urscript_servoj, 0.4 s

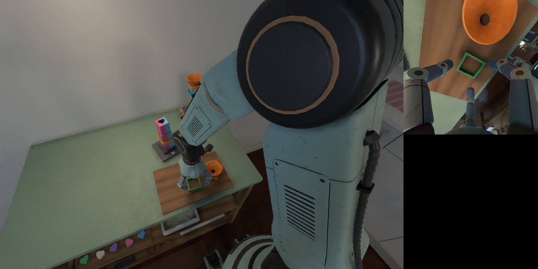R joints -17 14 132 -5 28 -154, 324 100 62, 0 0 -100, -100 10 0, 74, tips 0 -45 146, 39 22 147, -39 22 146. Torso joints 280. Base. Camera 44 181 667, 60 -25 -76, -38 -92 0
servoj([-0.2891, 0.2359, 2.2961, -0.0871, 0.4859, -2.6823])
rq_move(122)
set_thumb([0.000, -0.045, 0.146])
set_index([0.039, 0.022, 0.147])
set_middle([-0.039, 0.022, 0.146])
set_torso([0.280])
set_base([0.000, 0.000, 0.0000])

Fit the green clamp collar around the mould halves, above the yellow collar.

servoj([-0.2904, 0.2659, 2.2960, -0.0927, 0.4563, -2.6734])
rq_move(123)
set_thumb([0.000, -0.045, 0.147])
set_index([0.039, 0.023, 0.147])
set_base([0.000, 0.000, 0.0003])
